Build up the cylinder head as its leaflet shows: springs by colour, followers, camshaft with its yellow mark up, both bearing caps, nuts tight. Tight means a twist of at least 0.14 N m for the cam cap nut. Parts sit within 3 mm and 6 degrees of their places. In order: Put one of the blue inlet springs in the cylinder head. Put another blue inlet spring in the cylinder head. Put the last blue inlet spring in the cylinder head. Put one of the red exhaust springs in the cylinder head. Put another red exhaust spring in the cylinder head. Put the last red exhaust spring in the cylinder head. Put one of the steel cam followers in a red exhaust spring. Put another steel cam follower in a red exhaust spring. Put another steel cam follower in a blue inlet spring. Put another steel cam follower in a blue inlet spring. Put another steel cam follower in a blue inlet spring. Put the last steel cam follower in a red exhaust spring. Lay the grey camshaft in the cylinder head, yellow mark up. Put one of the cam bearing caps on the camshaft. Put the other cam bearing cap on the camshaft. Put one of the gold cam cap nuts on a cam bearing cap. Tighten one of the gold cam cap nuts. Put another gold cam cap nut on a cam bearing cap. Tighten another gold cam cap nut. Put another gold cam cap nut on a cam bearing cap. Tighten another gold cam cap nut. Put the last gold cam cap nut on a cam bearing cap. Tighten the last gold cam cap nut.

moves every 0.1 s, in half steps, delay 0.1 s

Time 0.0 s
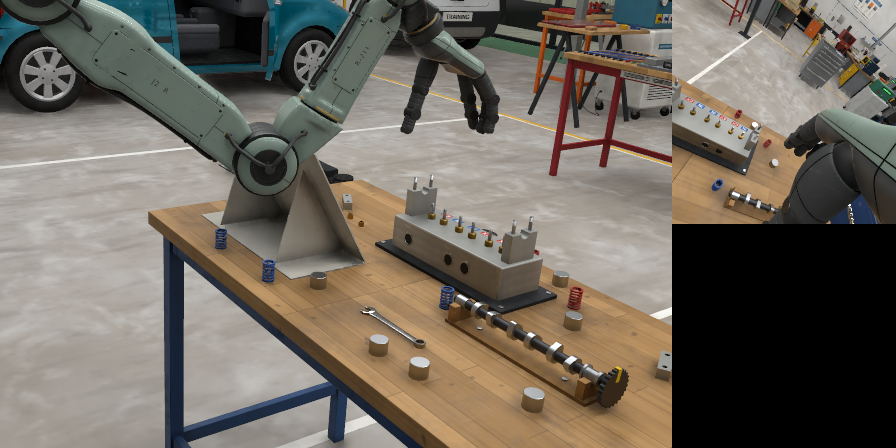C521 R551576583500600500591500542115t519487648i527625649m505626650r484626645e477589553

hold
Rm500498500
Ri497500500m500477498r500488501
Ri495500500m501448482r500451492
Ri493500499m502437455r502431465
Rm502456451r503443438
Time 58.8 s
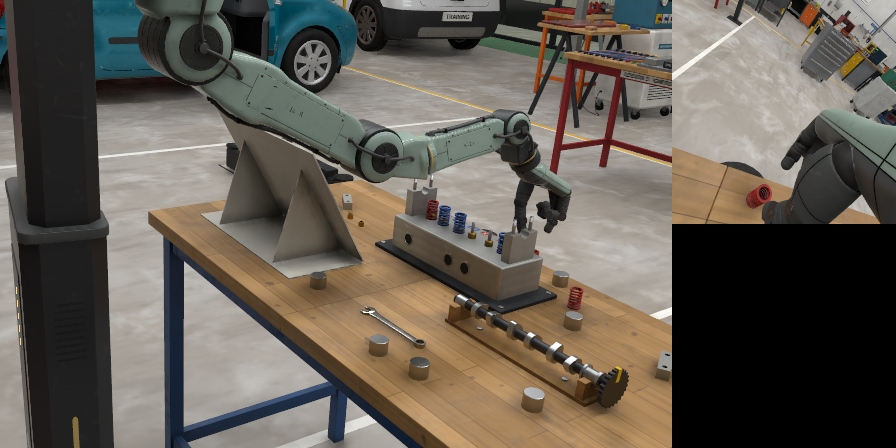C521 R622650661499600500594501534028t520523649i520589650m508552589r487549579e522596601

R501554503
R499550502
R500540500
R500530500
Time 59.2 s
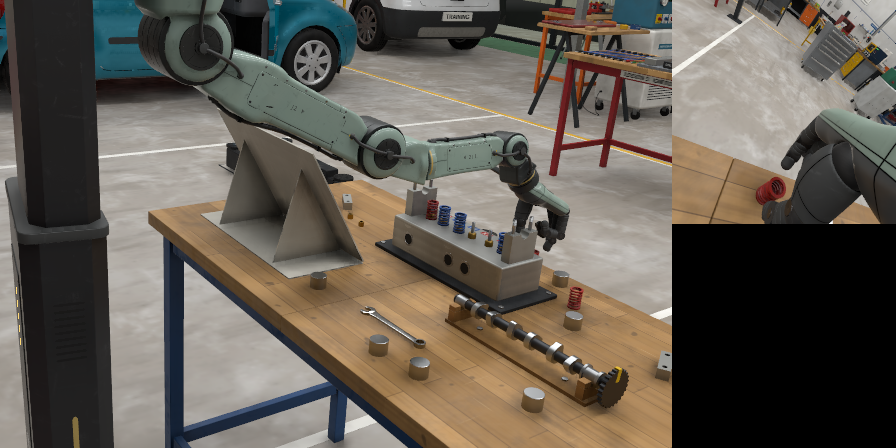C521 R622661661500600500594500534028t520523649i520589650m508552589r487549579e523594602

R500516500
hold
hold
hold
R501500498t500501500
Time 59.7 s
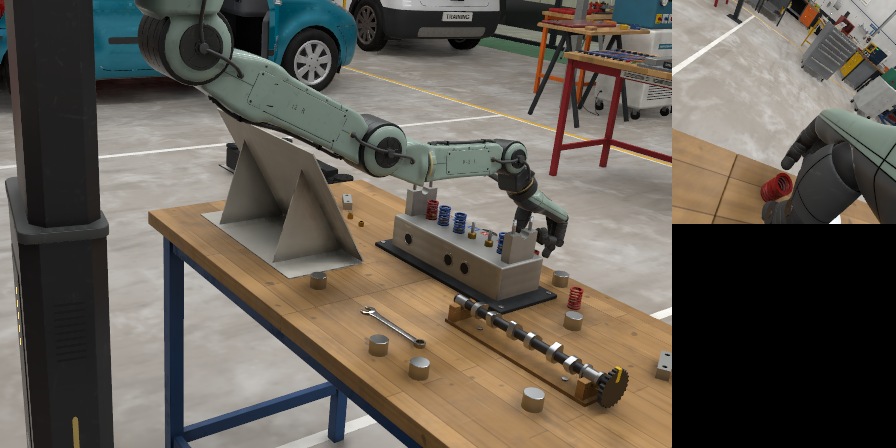C521 R622664661500600500594500534028t520523649i520589650m508552589r487549579e523593602

R502500494t500504500i500496500
hold
Rt500504500
Rt500504500i500496500
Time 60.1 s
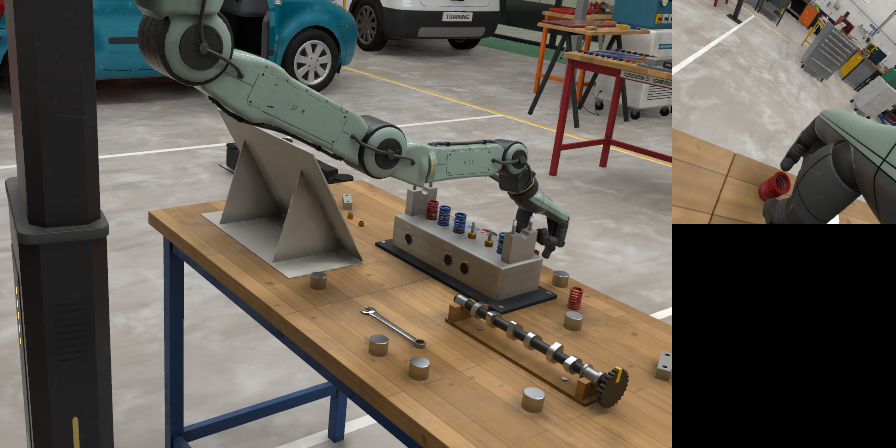C521 R623663661500600500594499534023t520527649i520586650m508552589r487549579e523594601

hold
Rt499504500i500497500
Rt499504500i500496500
Rt500504500
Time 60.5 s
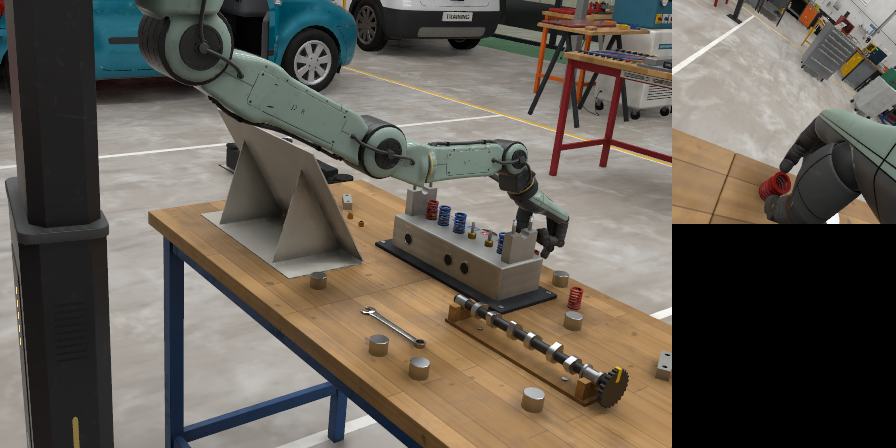C521 R623664661500600500594500534017t519531649i520583650m508552589r487549579e523594601

Rt500504500i500496500
Rt500504500i500496500
Rt500504500i500496500
Rt500504500i500496500
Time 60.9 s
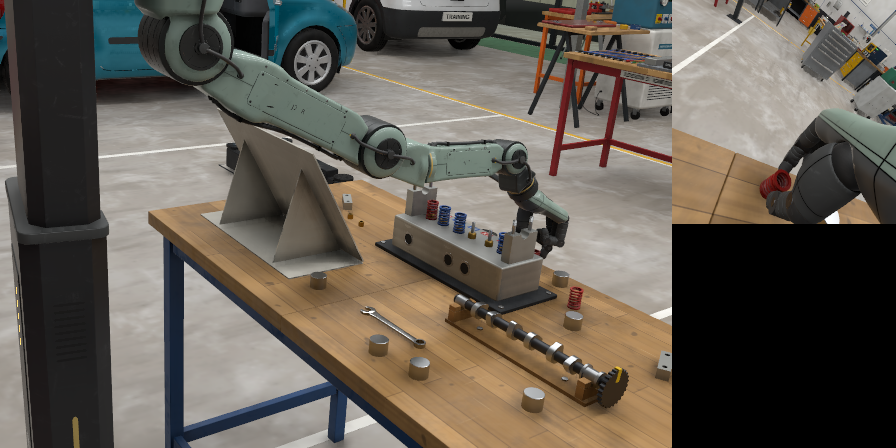C521 R623664661500600500594500534010t519536649i520579650m508552589r487549579e523594601

Rt500500499i500499500
R500498500t501507498i501493498m500501499r500500499
R500488500t501514496i502486496m501500496r500500496
R499474502t502519494i503482494
R500456500t502518495m500500496r500500496
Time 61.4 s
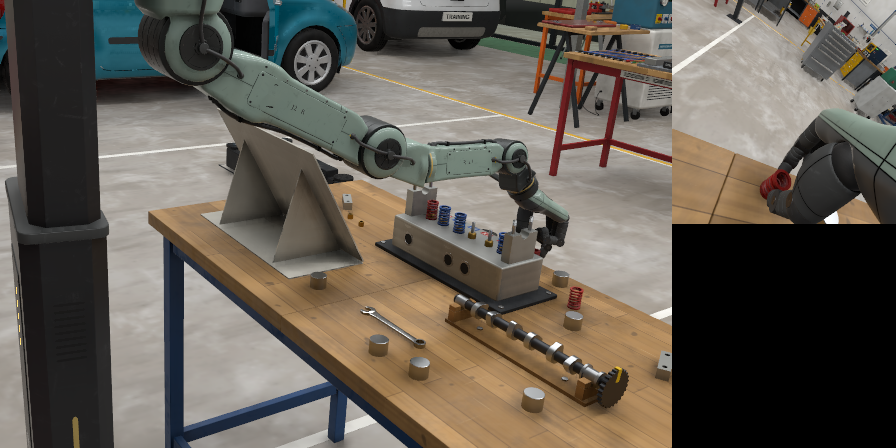C521 R623663661500600500594500534008t520537648i521577650m508552587r487549578e523594601

R500440500m500500496r500500497
R499426497m500500496r500500497
R495416496m500500496r500501497
R481420493499496502500
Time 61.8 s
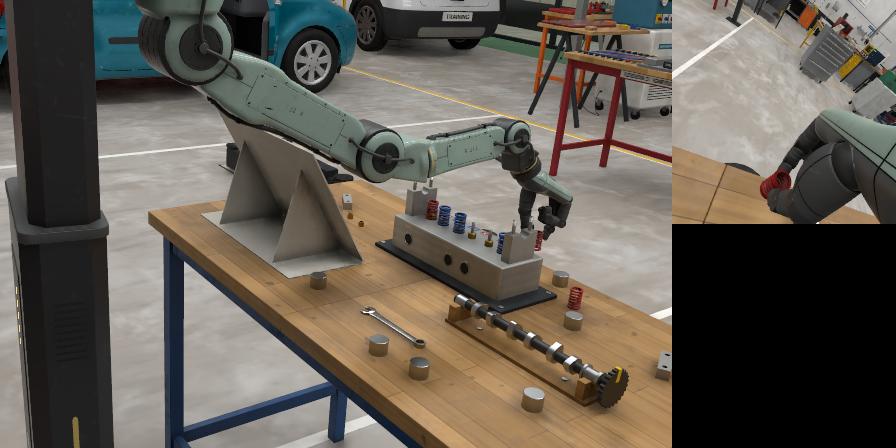C521 R623650661501600501594499534007t519538648i521576649m508552582r487549573e522596601

R467428491499492502500m500500496r500501497
R452442485499490502500
R443452480499486502500m500501497r500501497
R434462477499482502500
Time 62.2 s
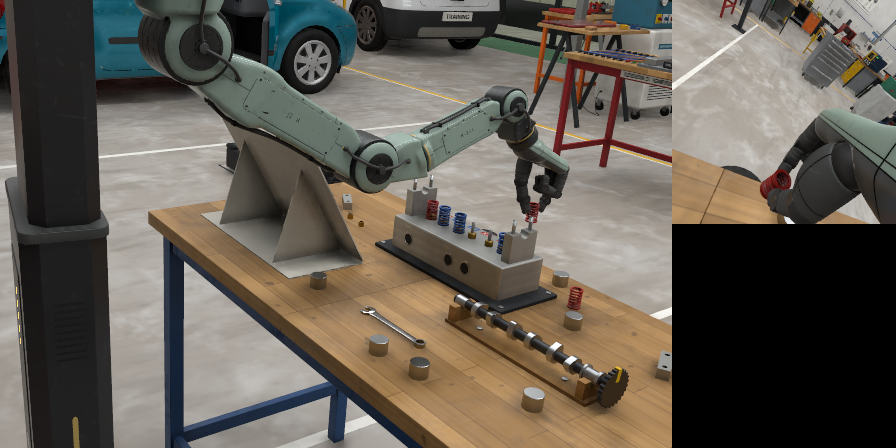C521 R616634659501600501592499539007t519538648i521576649m508552577r487550569e519602599

R426468474497482501500
R421478472497482503500
R422486468499486504500
R429494466499488504500
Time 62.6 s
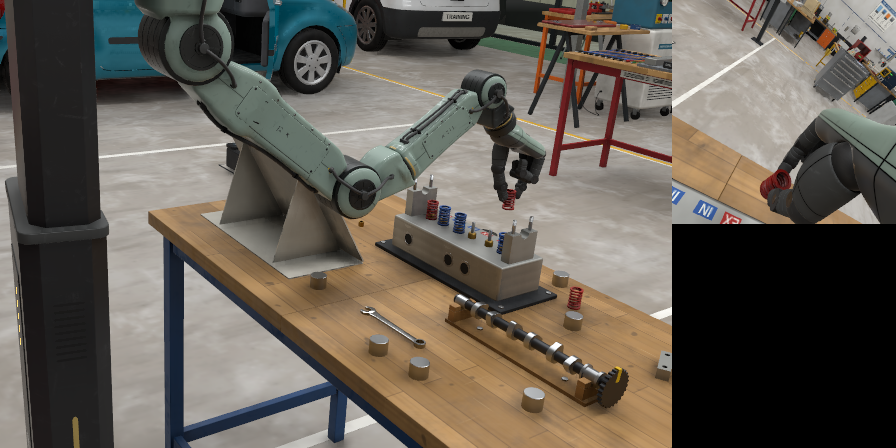C521 R600627653501600500586499550007t519538648i521576649m508553576r487551568e512613595

R440502470499490504500
R456510480499492504500
R472518488
R483522494499498502500
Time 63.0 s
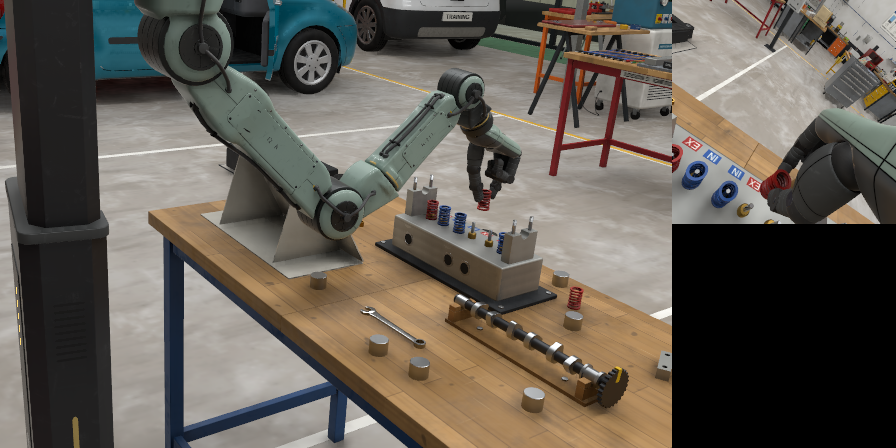C521 R587627647501600500582499557007t519538648i521576649m508553576r487551568e505621590

R492522497
R498516499
hold
R500502500
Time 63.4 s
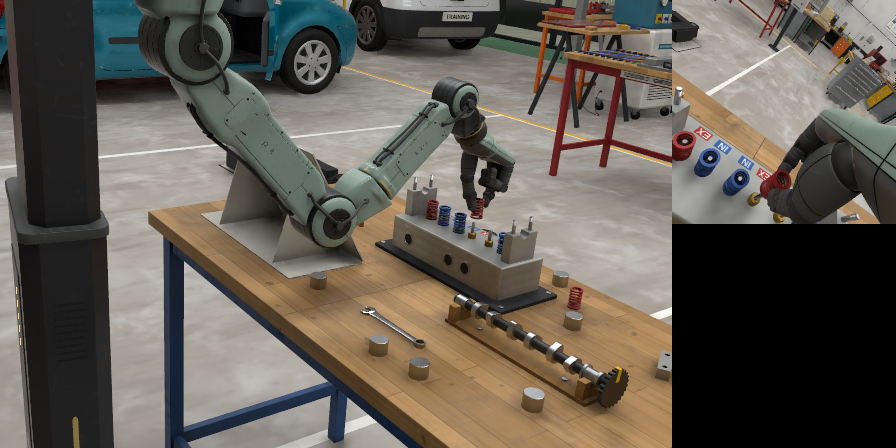C521 R585631646500600500582500557007t519538648i521576649m508553576r487551568e503624588

hold
hold
R496504499
R492510497
R492516497
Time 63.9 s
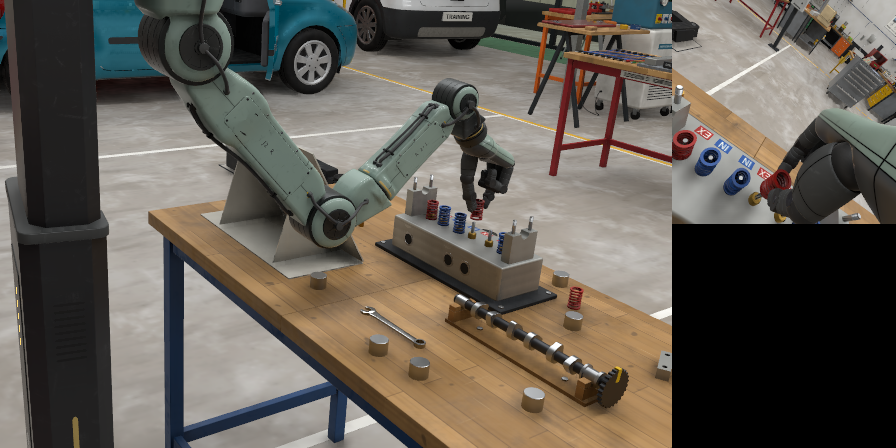C521 R585632646500600500582500557007t519538648i521576649m508553576r487551568e502624588

R496522499
R498524499
R501524498
R501524498
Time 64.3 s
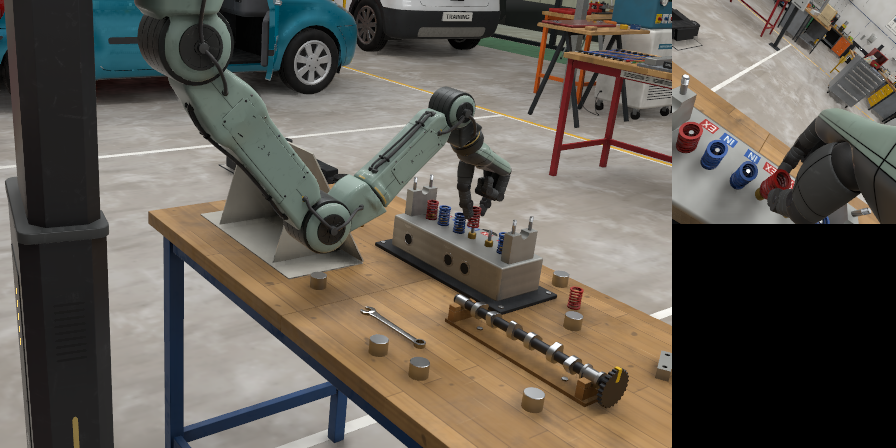C521 R583636646500600500582500557007t519538648i521576649m508553576r487551568e500626587

R498522499
R500516500t503518494i502484495m500501500r500501500
R500514500
R500510500
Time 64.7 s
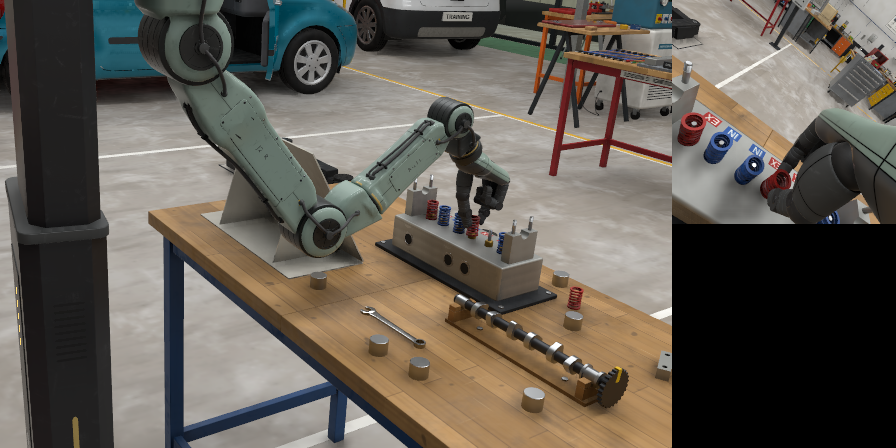C521 R584641646500600500582500557008t519538648i521576649m508554576r487551567e498627586

R499506502
hold
R500502500
hold
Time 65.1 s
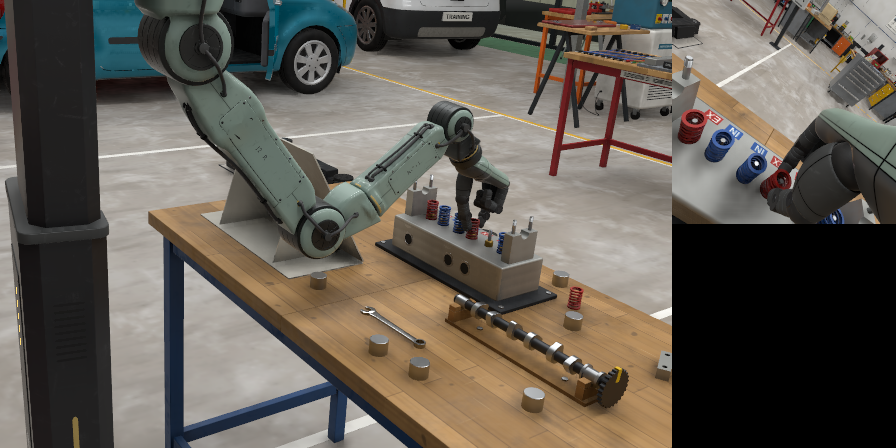C521 R584642646500600500582500557008t520538648i521576649m508554576r487552568e498628586

hold
Rt502513496i502487496
Rt501504499i501496499
Rt500499500i500501500
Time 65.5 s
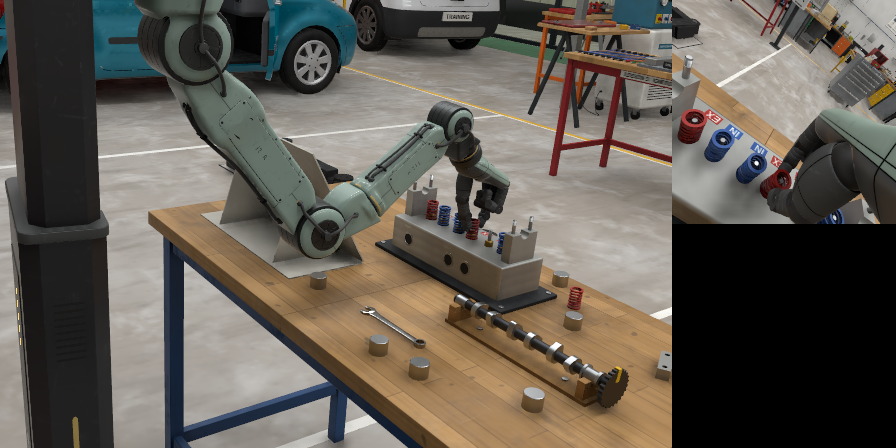C521 R584642646500600500582500557008t520538648i521576649m508554576r487552568e498628586

hold
Ri500501500
Rt500499500
Rt500497500i499503500
Rt500491500i499507500m500499504r500499503
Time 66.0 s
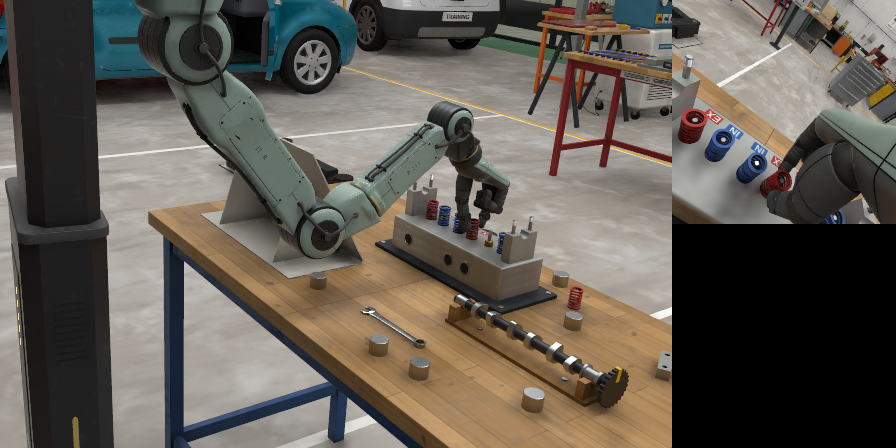C521 R584643646500600500582500557011t520536648i521579650m508554576r487552568e498628585

Rt500488500i499511500m500499507r500499506
Rt500490500m500500507r500499506
Ri500504500m500500507r500499507
Rm500499506r500499506
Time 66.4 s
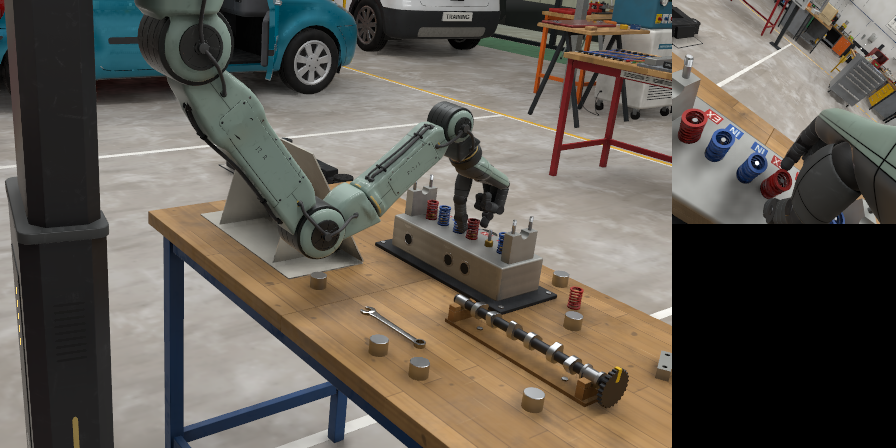C521 R584643646500600500582500557027t519525648i520589650m508553582r487550573e498628585

Rm500499505r500498504
Rr500499502
hold
Rr500500501
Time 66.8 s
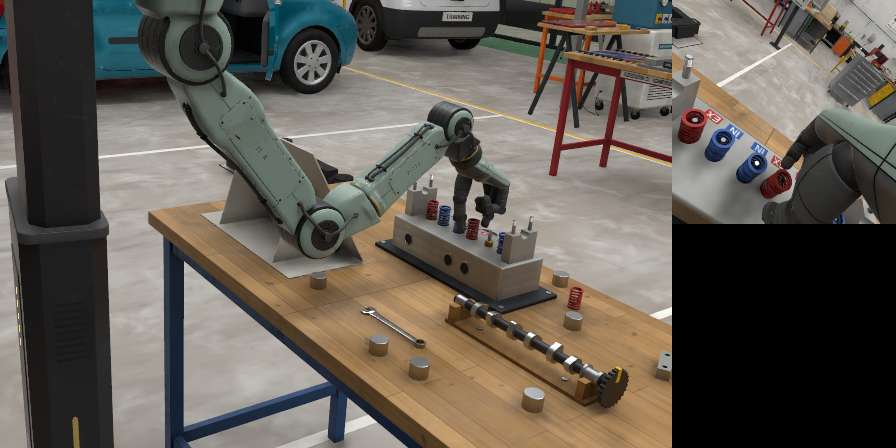C521 R584643646500600500582500557029t519523648i520590650m508552589r487548580e498628585

hold
R500498500
R500486500
R500472500
R503454499
R511442498
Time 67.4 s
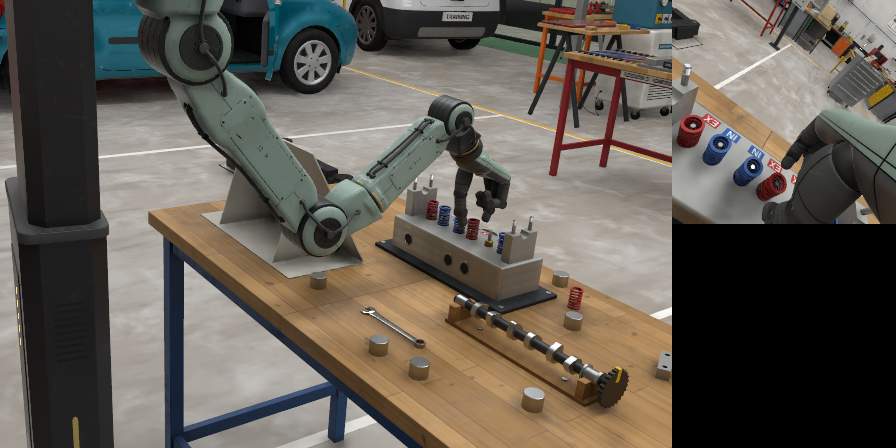C521 R584639646500600500582500557029t519523648i520590650m508552589r487548580e499627586

R537440492
R565448485
R582462478
R590474475
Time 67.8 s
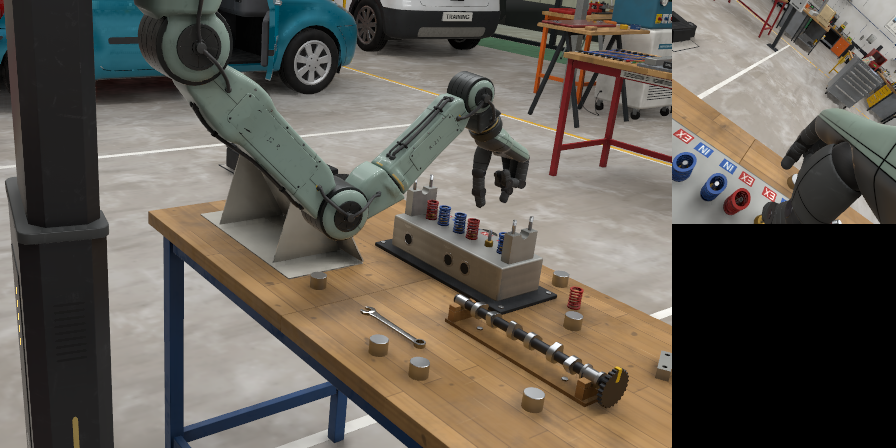C521 R594626643500600500582500557029t519523648i520590650m508552589r487548580e508620588

R588482472
R586488467
R582500461
R577512451501504496500
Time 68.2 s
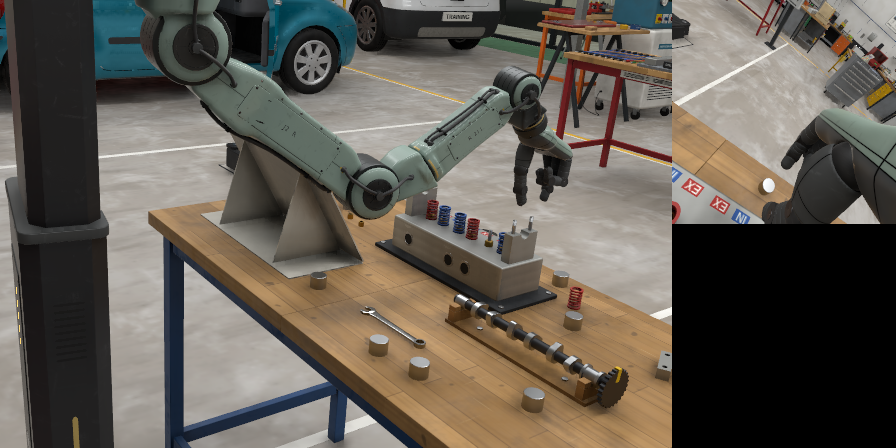C521 R613623637499600500582501558029t519523648i520590650m508552589r487548580e521608587

R568526441501506496500
R558538433501508498500
R549548435501508498500
R540554440501508498500
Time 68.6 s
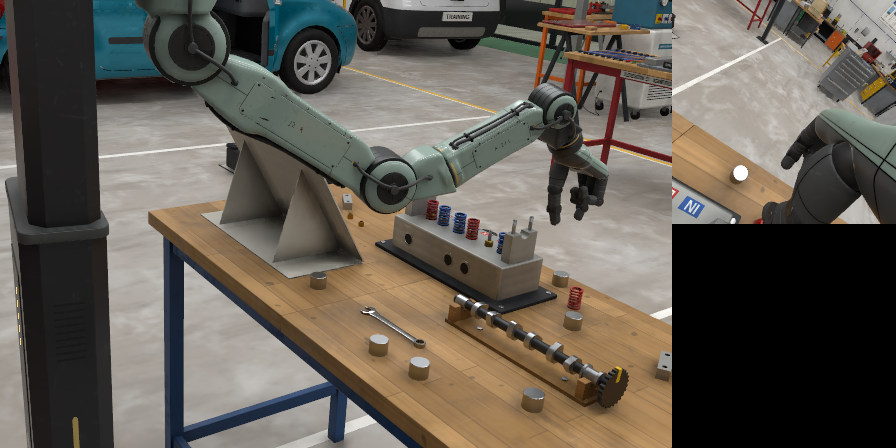C521 R627629624499600500584501554029t519523648i520590650m508552589r487548580e527603580

R528558451501508498500
R519558464
R510556478
R507554486
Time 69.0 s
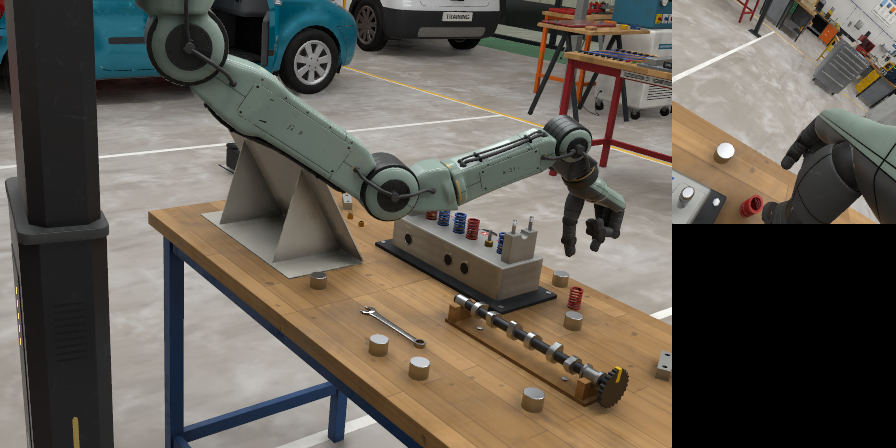C521 R633642614499600501586500550029t519523648i520590650m508552589r487548580e528604575

R503556492
R498558499
R497560501
R499558504
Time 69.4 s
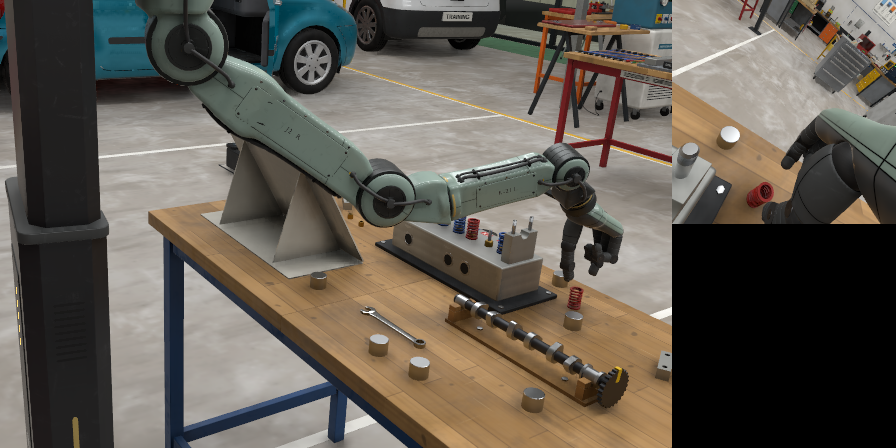C521 R633654613500600500586500550029t519523648i520590650m508552589r487548580e527606573

R499544502
R500532500
R501516498
hold
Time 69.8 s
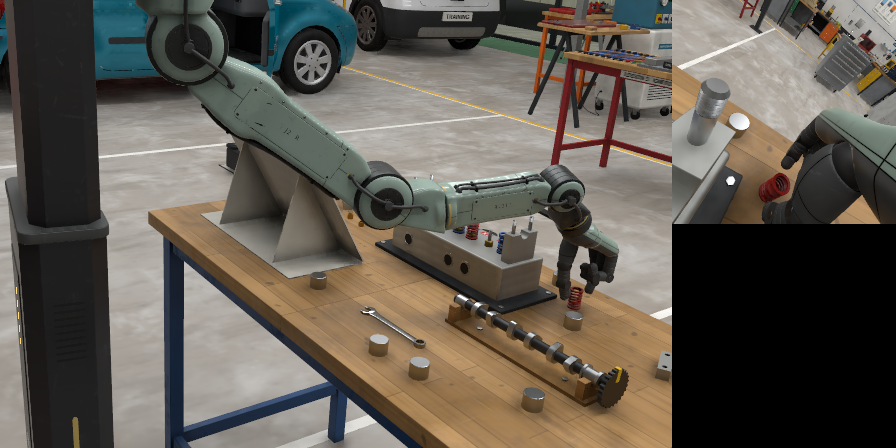C521 R633663613500600500586500550029t519523648i520590650m508552589r487548580e526607573

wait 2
Rt500501500i500499500
Rt500504500i500496500
R499500502
Rt500504500i500496500
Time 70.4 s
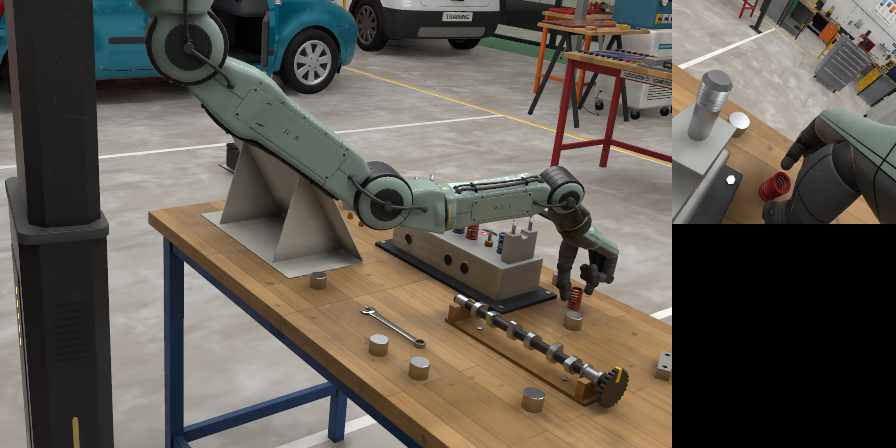C521 R633663613500600500586500550026t519525648i520587650m508552589r487548580e526607573

Rt500503500i500496500
Rt500503500i500496500
Rt500503500i500496500
Rt500503500i500496500
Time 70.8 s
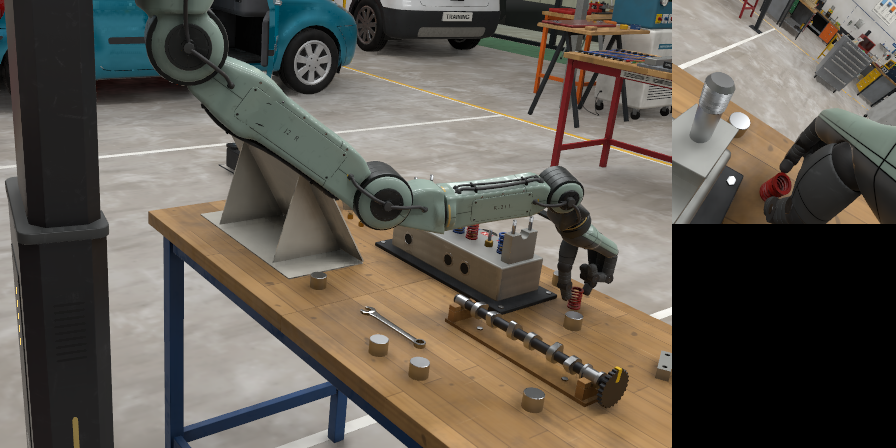C521 R633663613500600500586500550020t520529648i520583650m508552589r487548580e526607573

Rt500503500i501496500
Rt500503500i501496500
Rt500504500i501496500
Ri500496500
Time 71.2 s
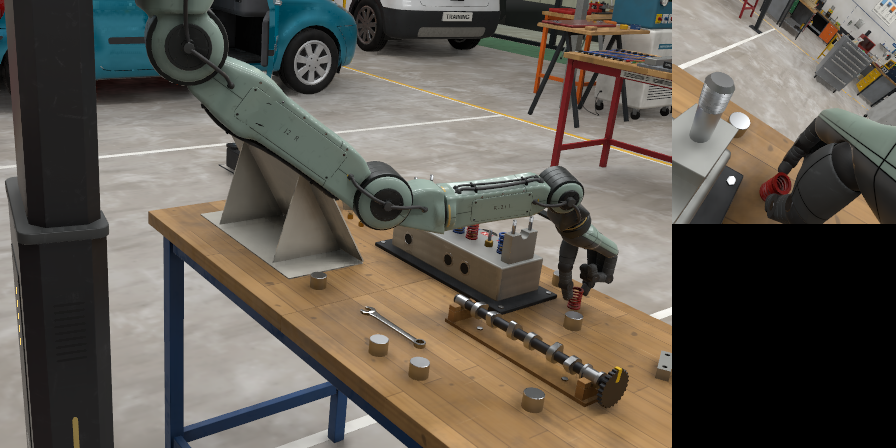C521 R633663613500600500586500550014t520532648i521578650m508552589r487548580e526607573

Rt500504500i500496500
Rt500501500i500499500
Rt500506499i501495499m499500499r500500499
Rt501513496i502488496m500500496r500500496
Rt501518495i502482494
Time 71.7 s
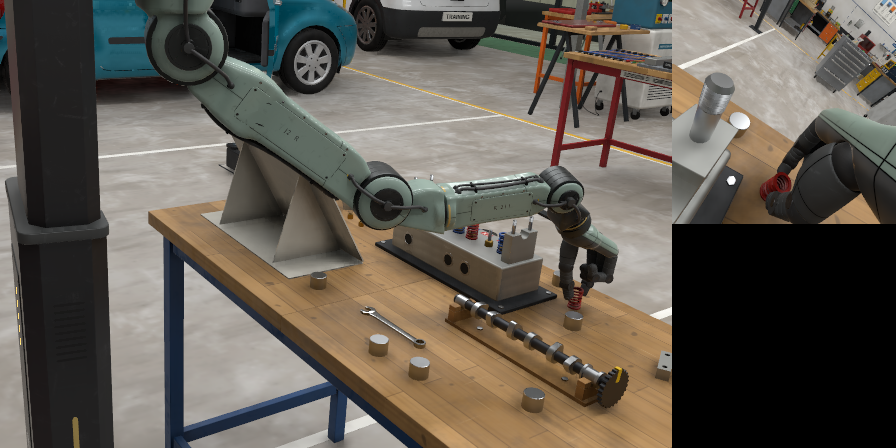C521 R633663613500600500586500550010t520535649i521576650m508552589r487548580e526607573

Ri502483494m500500496r500500496
R500500500t502518495i503482494m500500496r500500497
Rm500500496r500500497
Rm500500496r500500497
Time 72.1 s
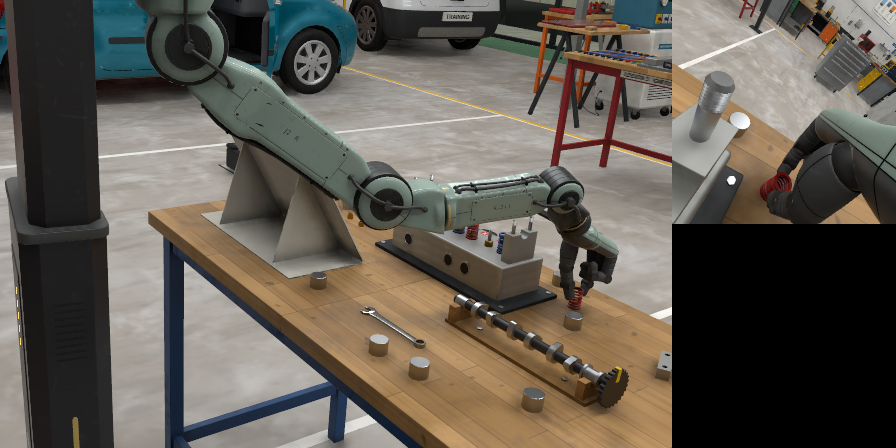C521 R633663613500600500586500550008t519536648i521574650m508553584r487548574e526607573

Rm500500496r500501497
hold
Rm500500497r500501497
hold
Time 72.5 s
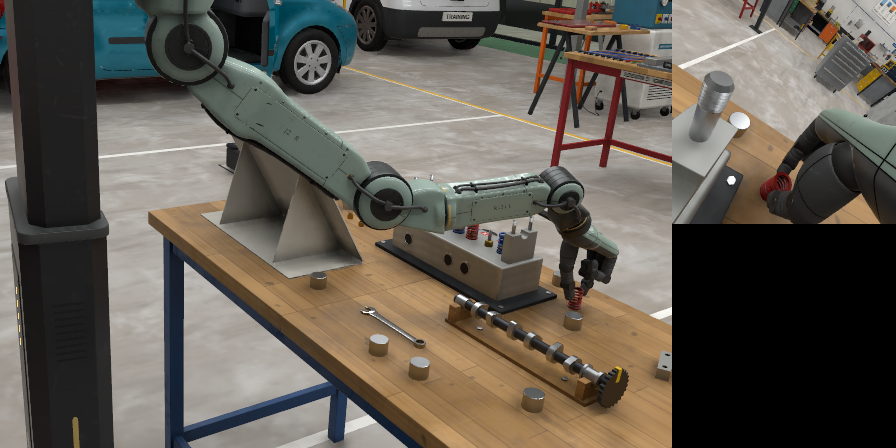C521 R633663613500600500586500550008t519536648i521574650m508553579r487549571e526607573

Rm500501498r500501498
hold
Rm500501499r500502499
hold
R500498500
R498486499
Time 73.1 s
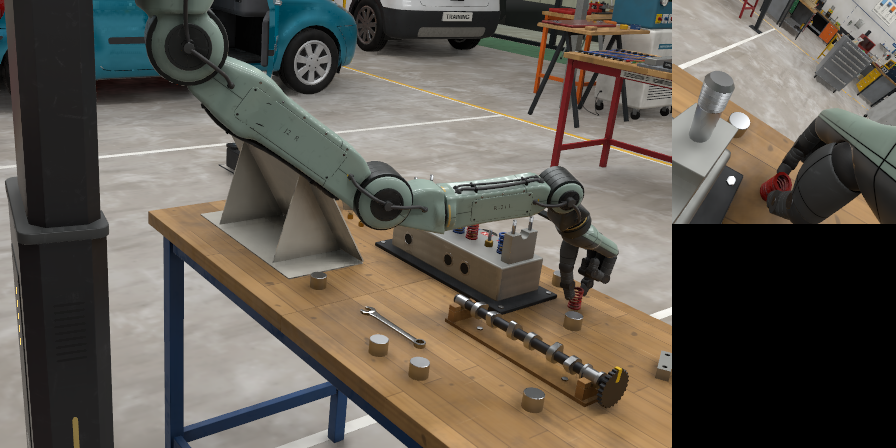C521 R633663613500600500586500550009t519536648i521574650m508554576r487552568e526607573

R498472499
R498452499
R500436500
R499420502
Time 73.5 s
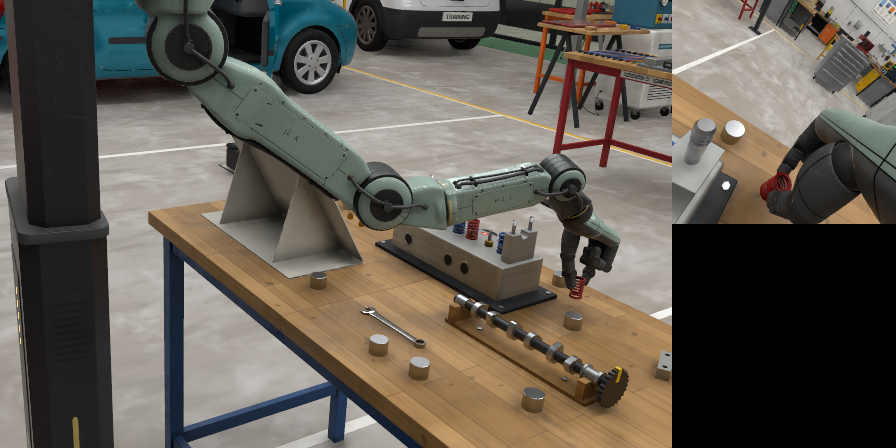C521 R633655613500600501586499550009t519536648i521574650m508554576r487552568e525608573

R497410501
R494406504
R488408511
R481416525499498502500
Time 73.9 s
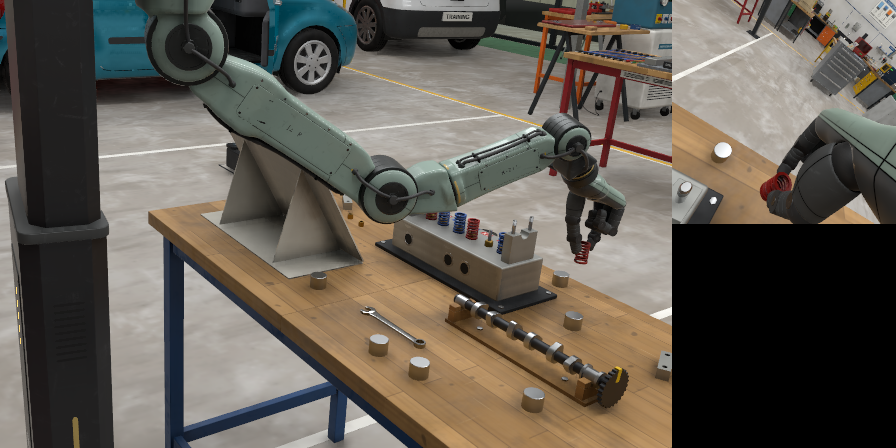C521 R632636614501600501586499550009t519536648i521574650m508554576r487552568e527605574

R474424537499496502500
R460440552499494502500
R451454561499492502500
R440466561500490500500
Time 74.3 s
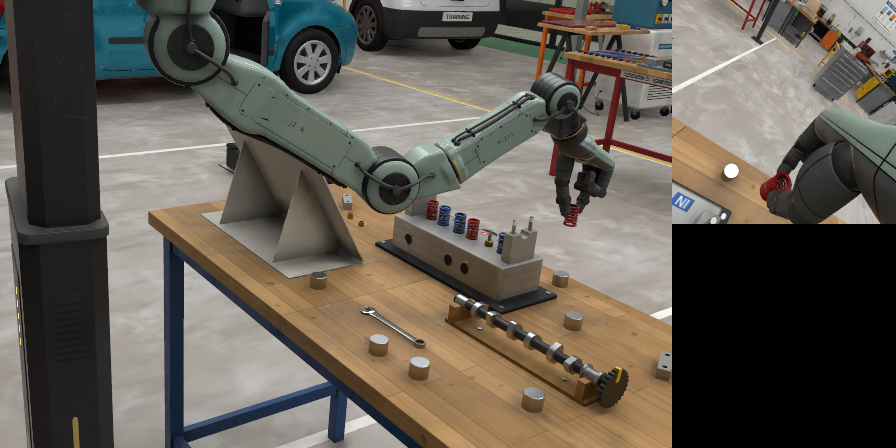C521 R625621623500600501585499553009t519536648i521574650m508554576r487552568e528602579

R431476558500492500500
R420492546499496502500
R414504533
R414516520
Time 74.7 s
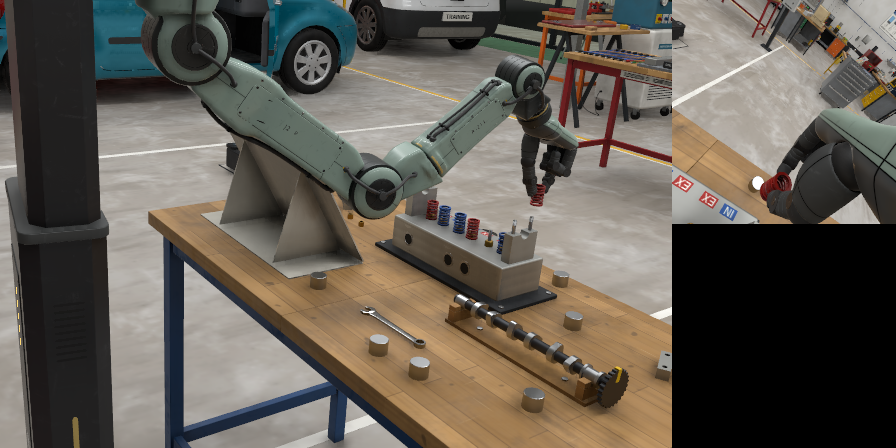C521 R609617634501600500582499557009t519536648i521574650m508554576r487552568e522607585

R420522510
R437528505
R457532502
R477538500
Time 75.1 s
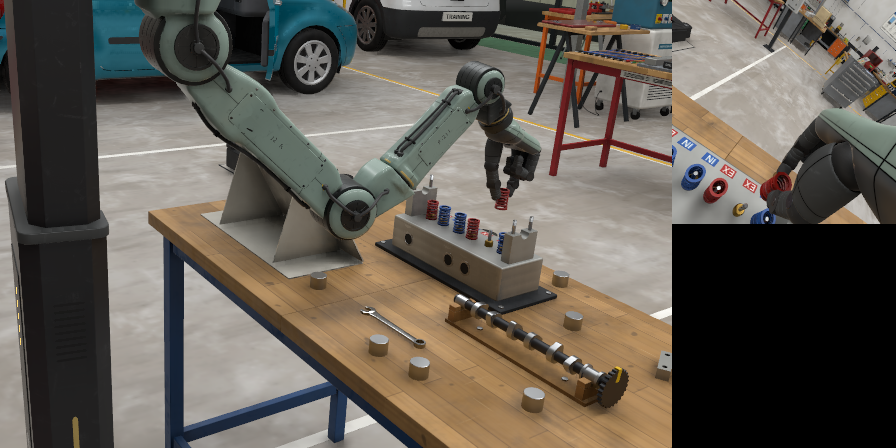C521 R593622636501600501582499557009t519536648i521574650m508554576r487552568e511618586

R491540497
R499534497
R499526497
R498516499
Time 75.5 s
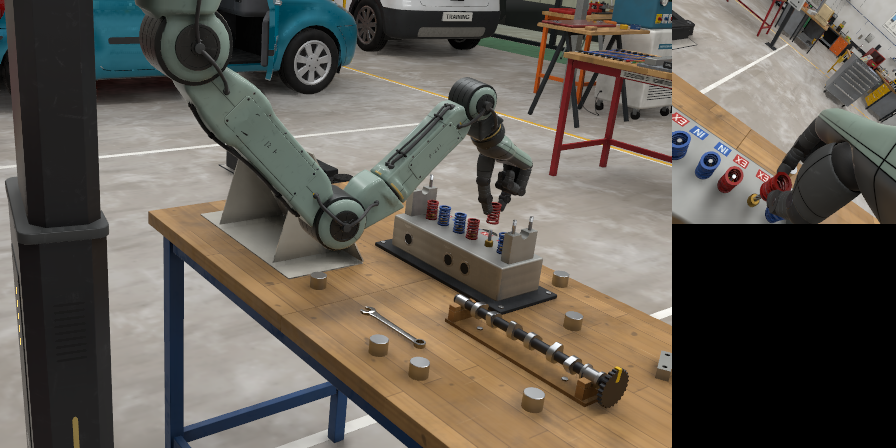C521 R591630636500600500582500557009t519536648i521574650m508554576r487552568e507622584

Rt504518495
hold
hold
R500502500
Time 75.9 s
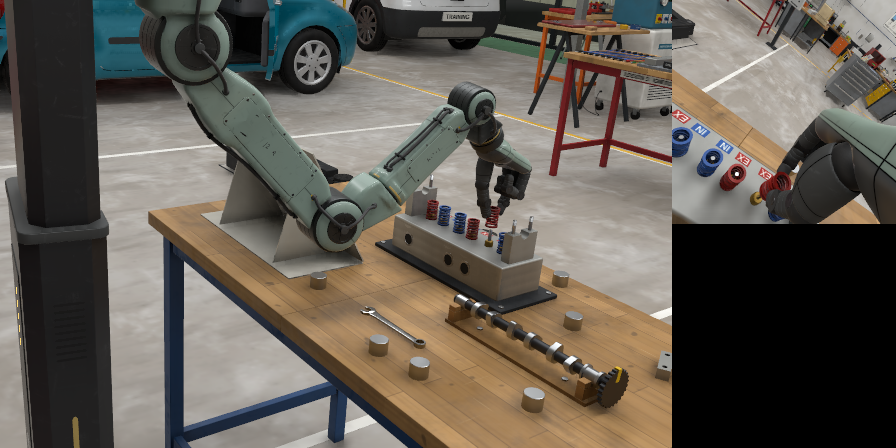C521 R591631636500600500582500557009t521536648i521574650m508554576r487552568e506623584

R502508501
R500516500
R501522498
R501526498
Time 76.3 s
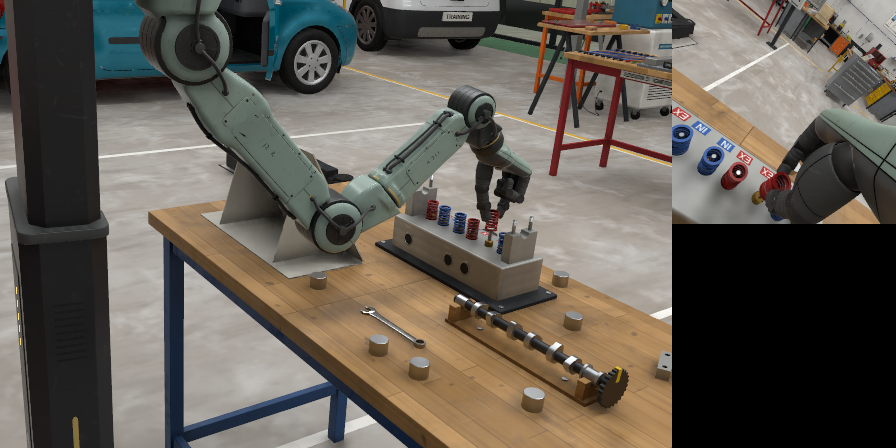C521 R591634636500600500582500557009t521536648i521574650m508554576r487552568e505624583

R498526499
R498522499
R500518500t501518495i502483495
R500518500
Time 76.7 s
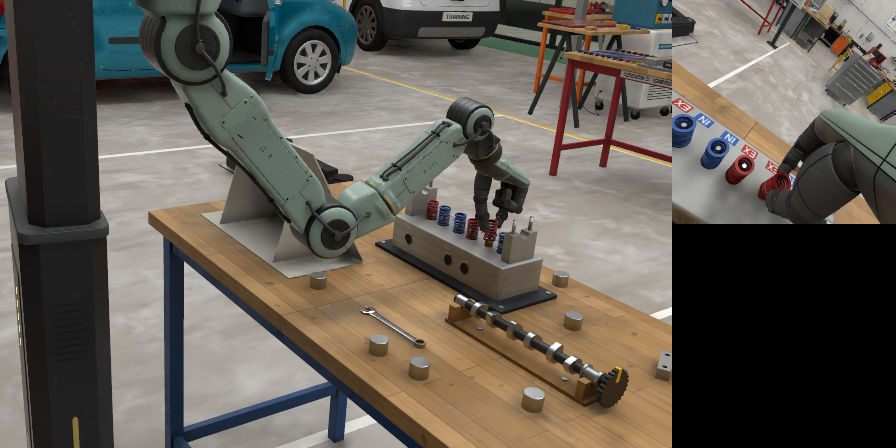C521 R591639636500600500582500557009t521536648i521574650m508554576r487552568e503626582

R500516500
R500512500
R500508500
hold
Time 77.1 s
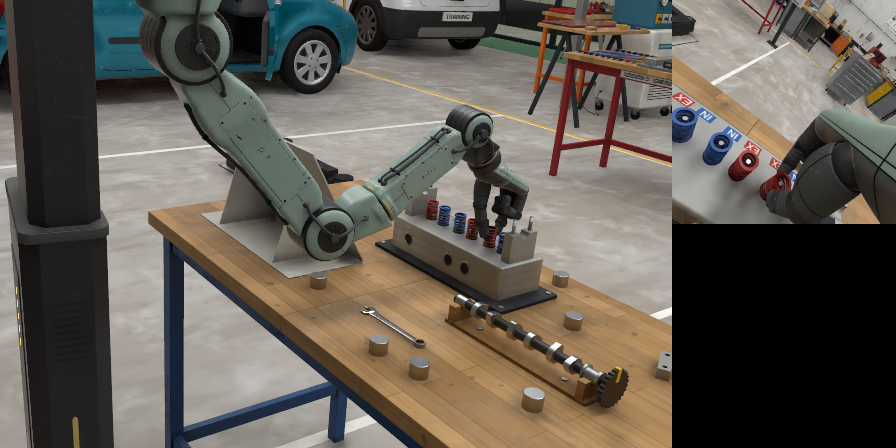C521 R591642636500600500582500557009t520537648i521575650m508554576r487552568e502627581

hold
Rt501509498i502491498
R500502500t500499500i500499500
Ri500501500
hold
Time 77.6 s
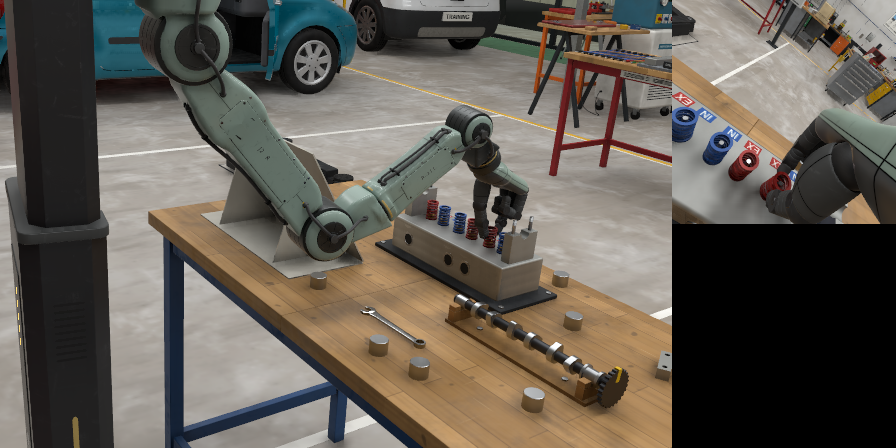C521 R591642636500600500582500557010t520535649i521575650m508554576r487552568e502627581

Rt500500499i500501500
Rt500499500
Rt500495500i499505500m500500501r500500501
Rt500491500i499510499m500500502r500498505
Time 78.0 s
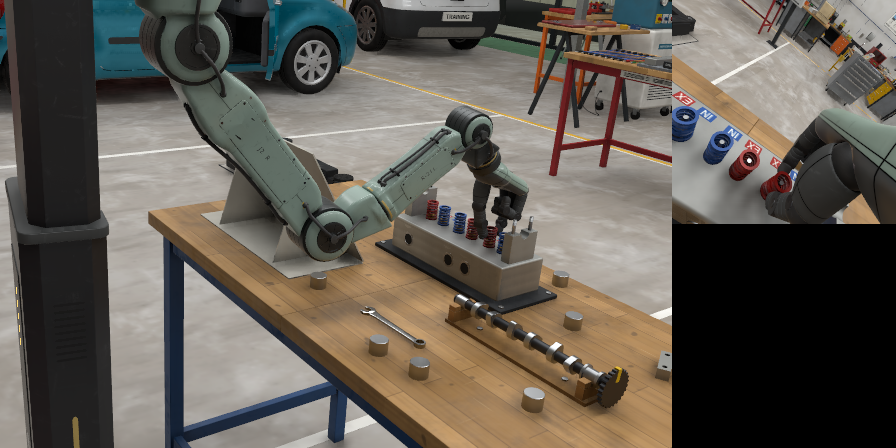C521 R591642636500600500582500557013t520534648i521577650m508554576r487552568e502627581

Rt500490500i499511499m500499508r500497508
Rt499490500i499511500m500500507r500497508
Rm500500507r500499506
Rm499499506r500500504
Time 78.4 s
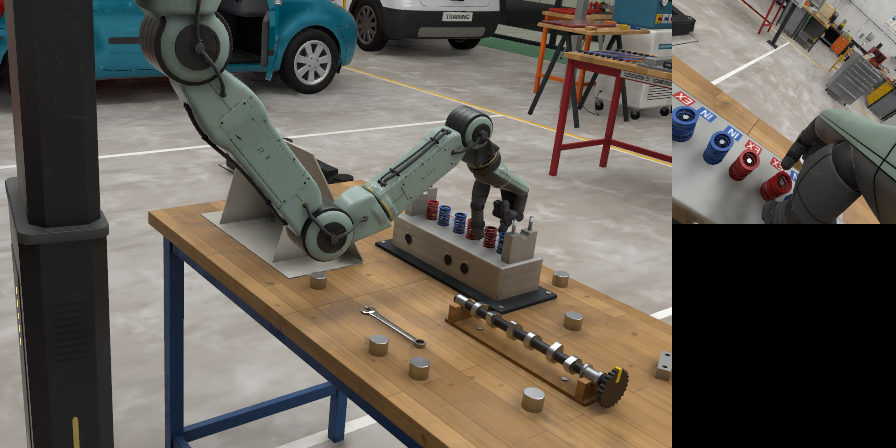C521 R591642636500600500582500557031t520522648i519591650m508553583r487548576e502627581

Rm499499505
hold
hold
Rm500500501
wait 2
R500488500
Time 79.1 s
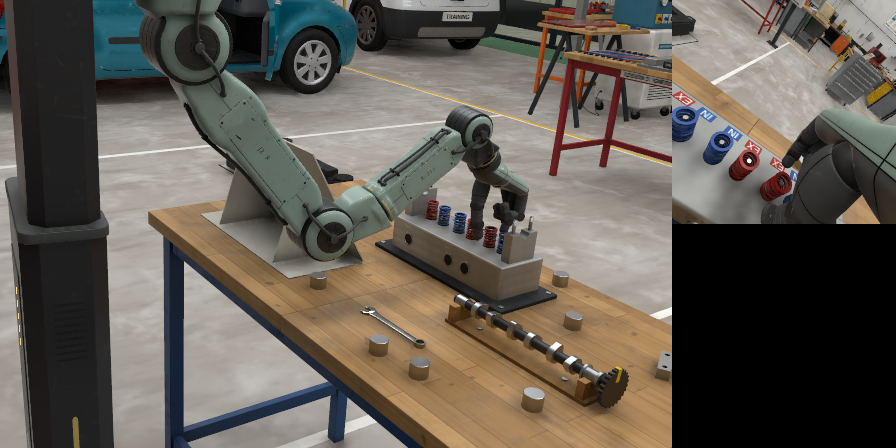C521 R591642636500600500582500557034t519520648i519593650m508552589r487549579e502627581

R501472498500498500500
R503452499
R509440503
R536440517500506500500
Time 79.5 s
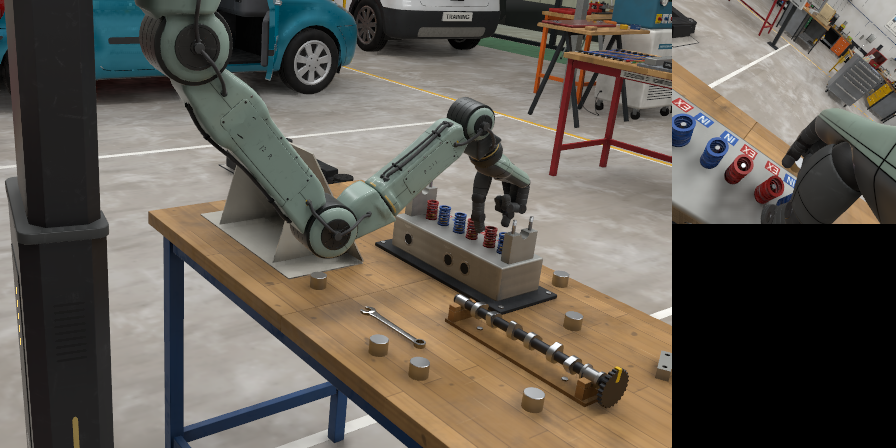C521 R591637636500600500582500558034t519520648i519593650m508552589r487549579e504625582

R565454527499514502500
R582472531500518500500
R589488531500520500500
R590508521501520498500
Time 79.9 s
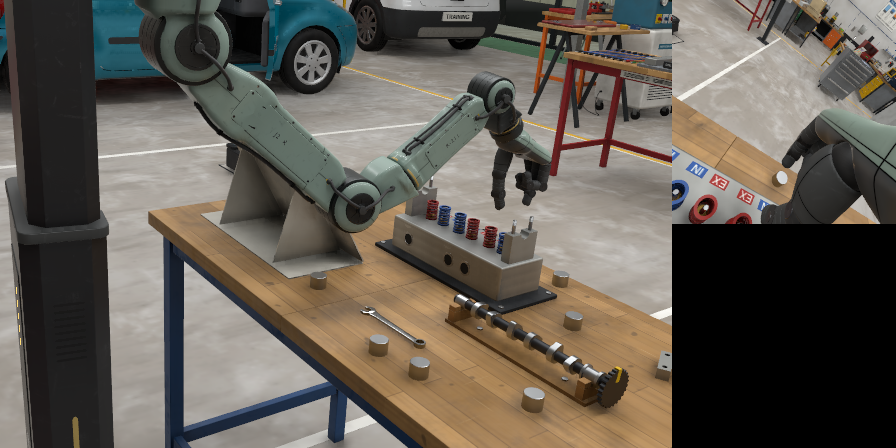C521 R604626641499600500586500550034t519520648i519593650m508552589r487549579e515613588

R588524510501522496500
R580544495501522496500
R571556485501520496500
R555564483501518498500
